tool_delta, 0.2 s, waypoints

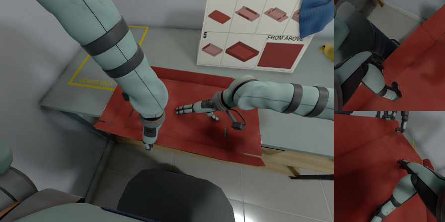R 98 461 209, 0 100 1, -97 0 24, 81, tips 13 -32 88, 22 122 80, 3 126 88. L -66 424 138, 8 92 38, 19 -39 90, 30, tips 13 -12 91, 13 -74 94, 3 -36 52. Base. Head 12 48. Camera 1237, -5 89 46, 100 5 0

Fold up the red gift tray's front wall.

R500498511501501500499t499501501i500501500m500488511 L500506497506500500496t500500500i500507497m500500500 B500500500 E499500
